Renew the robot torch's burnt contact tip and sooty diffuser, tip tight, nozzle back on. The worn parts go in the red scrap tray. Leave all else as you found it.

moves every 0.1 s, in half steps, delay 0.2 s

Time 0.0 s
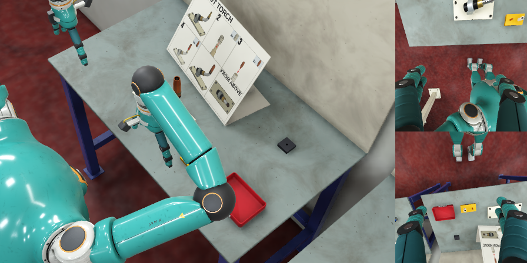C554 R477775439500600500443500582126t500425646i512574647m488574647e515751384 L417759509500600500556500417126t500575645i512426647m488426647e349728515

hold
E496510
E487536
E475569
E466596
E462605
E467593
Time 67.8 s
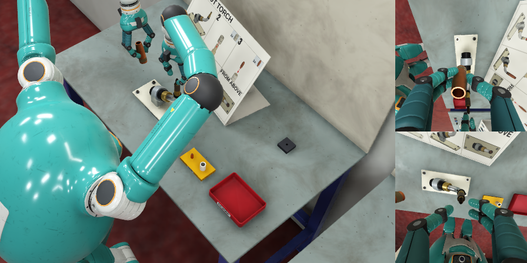C554 R491798516500600502578501438024t500479645i512520646m488520646e509732443 L461801545514597479583500556013t500516644i512487646m488484647e380754572

R499522499t500503499i500498500m500498500
R500520500t500499501i500501501m500501501
R500516500t500503499i500497499m500498499
R499512499t500499500i500499500m500499500
Rt500504499i500496499m500497499
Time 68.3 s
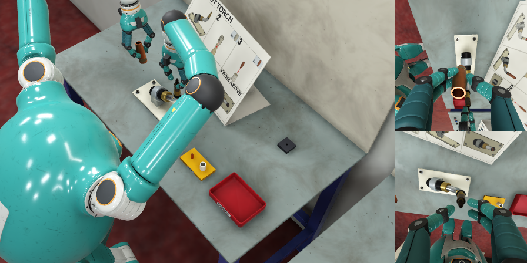C554 R491803516500600500578500438023t500480645i512519647m488520646e510734444 L461801545514597479583500556013t500516644i512487646m488484647e380754572

R500502500t500507498i500494499m500494499
Rt500510497i500493498m500493498
Rt500498501i500502501m500501501
Rt500500502i500498501m500498501
hold
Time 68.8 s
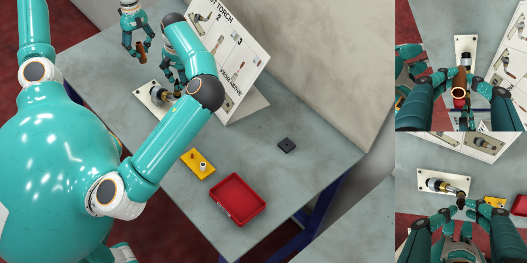C554 R490804516500600500578500438009t500487643i512513645m488514645e510734445 L461801545514597479583500556013t500516644i512487646m488484647e380754572

Rt500502501i500496500m500496500
Rt500504500i500495500m500496500
Rt500504500i500496500m500496500
Rt500504500i500495500m500496500
R500500500t500504500i500501500m500496500
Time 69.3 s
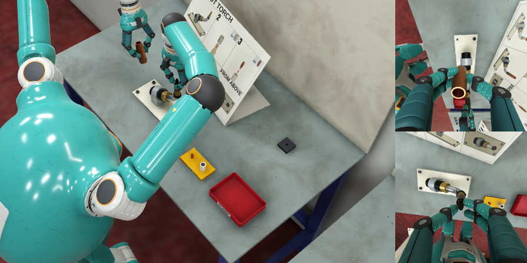C554 R490804516500600500578500438006t500487645i512511647m488511646e510734444 L461801545514597479583500556013t500516644i512487646m488484647e380754572

Rt500499500m500496500
Rm500496501
Rt500505498i500494498m500498499
Rt500514494i500488496m500493496 Lm500529485
Rt500516493i500487495m500491495
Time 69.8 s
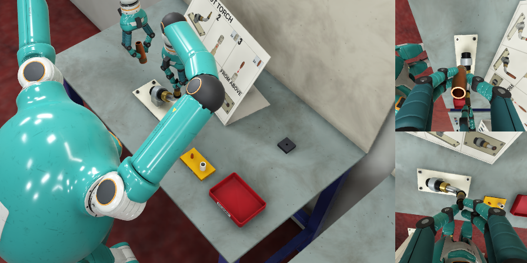C554 R490804516500600500578500438003t500488646i512512647m488506647e510734444 L461801545514597479583500556013t500516644i512487646m488484647e380754572

Rm500494496
Rt500511495i500489496m500498499
Rt500508497i500491497m500501501
Rt500509496i500490496m500499500
Rt500512495i500488495m500497499
R501500499499496501500t500512494
R501500499499488501500t500517491i500484493m500493496
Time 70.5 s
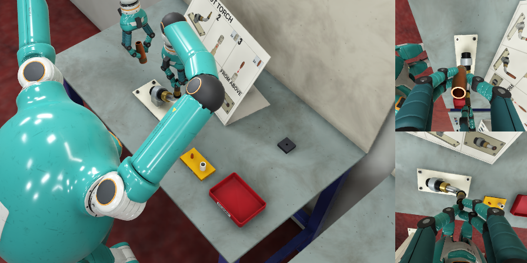C554 R490804516500600500578500438000t500491645i512510647m488501644e510734445 L461801545514597479583500556013t500516644i512487646m488484646e380754572

R503500497500480500500t500521488i500481491m500491495
R503500497500474500500t500524486i500478489m500489494
R504500498500468500500t500526483i500476487m500488492e504502498
R504500498500464500500t500529481i500473485m500486491
R504500498500460500500
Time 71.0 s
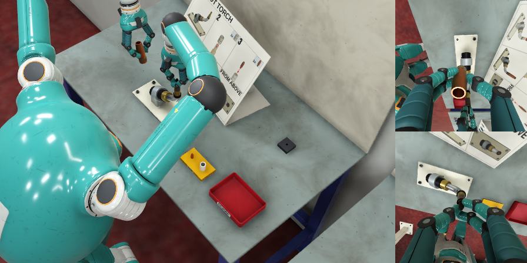C554 R490804515500600500589500454000t500492645i512510647m488498642e511735445 L461801546514597479583500556013t500516644i512487646m488484646e380754572

R506500500500460500500i500472484
R504500501500458500500
R504500501501458499500
R504500501500458500500
R504498501500460500500
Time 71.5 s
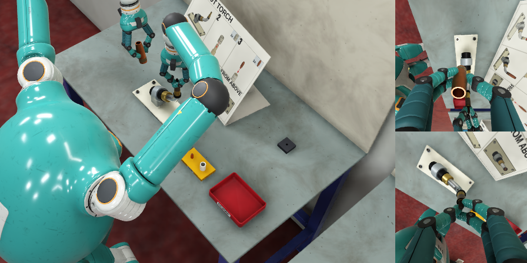C554 R491804515500600500599500489000t500494644i512510646m488497641e513738445 L461801545514597479583500556013t500516644i512487646m488484646e380754572

R503498503501464501500e503504500
R503498503501478501500
hold
R500498503
hold
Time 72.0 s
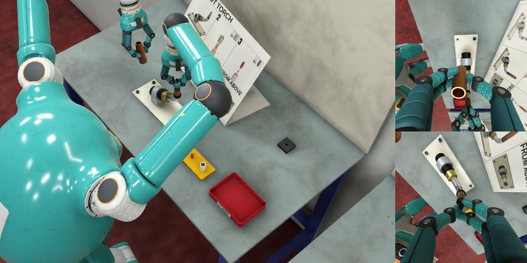C554 R492804515500600500599500513000t500494644i512509646m488497641e514739444 L461801545514597479583500556013t500516644i512487646m488484646e380754572

R500498503500496500500t500524485i500475487m500489494 Lt500471484
R502498504500480500500t500520489i500479490m500493497
R502500504500462500500t500517491i500481491m500495498
R504500504501440501500t500514493i500483492m500497498
R504500504501426501500t500513494i500484493m500498499
R503500506500420500500t500512494i500485493m500498499e507516504
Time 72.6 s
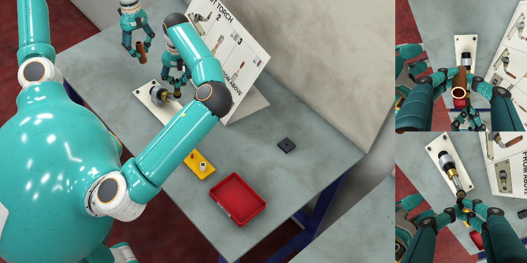C554 R492804515500600500595500533000t500493644i512510647m488498642e516741445 L461801545514597479583500556013t500516644i512487646m488484646e380754572

R503500506500418500500t500511494m500498499
R502500504500418500500t500511495i500486494m500499500
R500500506500418500500t500510495e506516505
R499500504500418500500
R499500504500420500500
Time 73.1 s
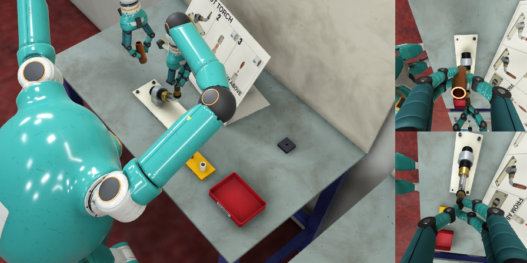C554 R493804517500600500548500588000t500493645i512510647m488499643e518746446 L461801545514597479583500556013t500516644i512487646m488484646e380754572

R499502504500420500500t500510496m500499499
R497500503500418500500i500486494e502512507
R497500503499418501500t500509496
R496502502499418501500
R496502502500418500500
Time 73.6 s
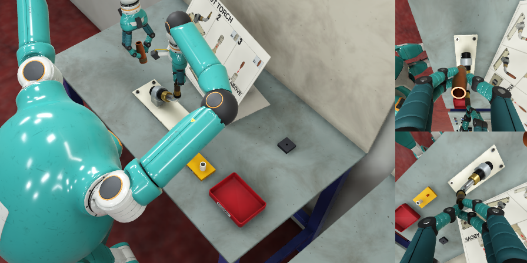C554 R493804518500600500475500597000t500493645i512510647m488500643e519750447 L462801546514597479583500556013t500516644i512487646m488484646e380753572

R496502502499418499500e500510506
R494500500499420499500 Le500502500
R494502500500420500500e499508504
R496502499500418500500 Le501510501
R496500499499418499500
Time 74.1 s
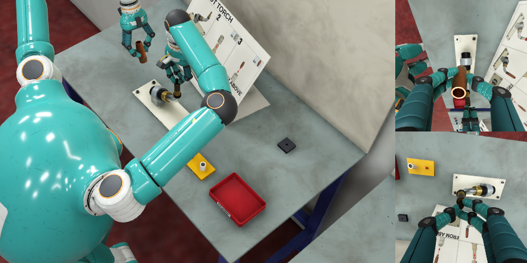C554 R492804519500600500416500554000t500493645i512510647m488500643e519754449 L461802546514597479583500556013t500516644i512487646m488484646e380754572

R494500497499420499500
R496502496500420500500
R496502496500418500500
R497500494499418499500
R497500494499418499500
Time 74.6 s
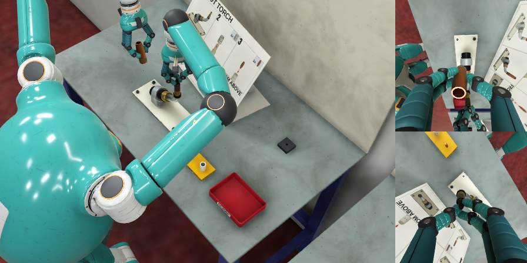C554 R490804519500600501402500482000t500493645i512510647m488500643e520757450 L461801546514597479583500556013t500516644i512487646m488484646e380754572

R498502493500418500500e503508500
R500500492500420500500 Le500500500
R501500493499420499500e503506500
R501502493499420499500
R503500494499424499500
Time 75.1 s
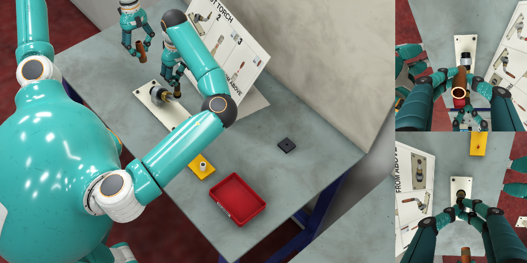C554 R489804518500600501441500420000t500493645i512510647m488500643e520760451 L461802546514597479583500556013t500516644i512487646m488484646e380754572

R504500496500440500500
R506500497500458500500
R504500498500478500500
hold
hold
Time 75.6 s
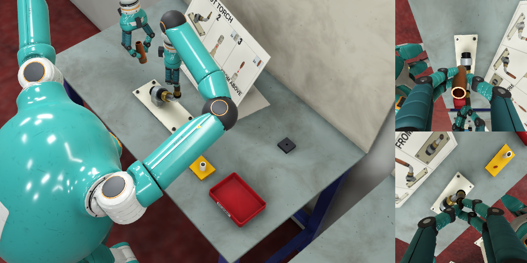C554 R489804517500600500492500400000t500492645i512510647m488500643e521762452 L461801545514597479583500556013t500516644i512487646m488484646e380754572

R500500500500500500500
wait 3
Rt500507497i500489495m500499500
Rt500502499i500496499
Rt500499500i500501500m500501500
Rt500498500i500502500m500502500
Rt500497500i500503500m500504500
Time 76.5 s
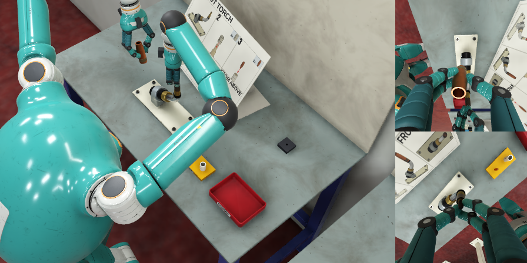C554 R489804517500600500493500400000t500491645i512511647m488500643e521762452 L461801545514597479583500556013t500516644i512487646m488484646e380754572

Rt500496500i500504500m500505501
Rt500491500i500507499m500512502
Ri500504499m500512502 Lm500530484
Rt500495500m500510502
Rm500506502
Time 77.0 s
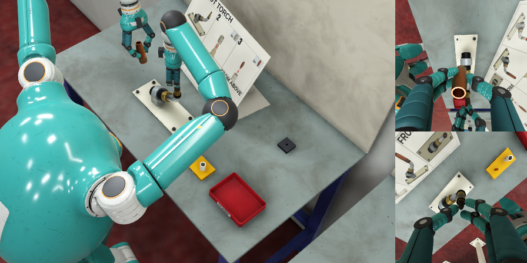C554 R489804517500600500493500400013t500483645i512517646m488510644e521762452 L461801545514597479583500556013t500516644i512487646m488484646e380754572

R500500500500504500500m500504501
R503500500500518500500m500502501
R504500501501534499500
R504500504501556499500
R502500504500572500500
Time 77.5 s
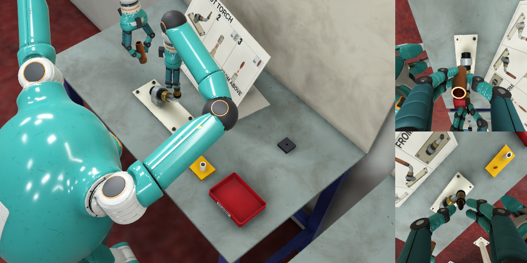C554 R490804517500600500480500402018t500482645i512517646m488516646e521762451 L461801545514597479583500556013t500516644i512487646m488484646e380754572

R502500504500578500500e496488499
R503500503500578500500 Le500500500
R504500501500578500500e497486497
R506508500499580501500 Le501512501
R503488503501578499500e497478494
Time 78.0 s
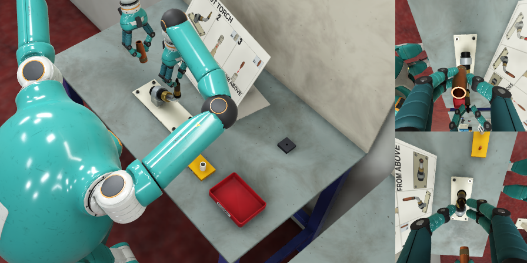C554 R490804518500600500417500444018t500482645i512517646m488517646e520761451 L462801546514597479583500556013t500516644i512487646m488484646e380754572

R506508500499580501500
R503490503501580499500
R504506498499580501500e498490496
R504502498500578500500 Le501504501
R506500500500580500500e498486493
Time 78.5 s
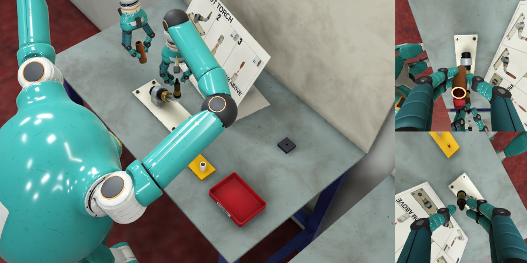C554 R491804518500600500400500507018t500482645i512517646m488517646e520757450 L461801545514597479583500556013t500516644i512487646m488484646e380753572

R503506497500580500500 Le501510501
R501492499501578499500
R501496496500578500500
R504506496499580501500
R503500497501580501500
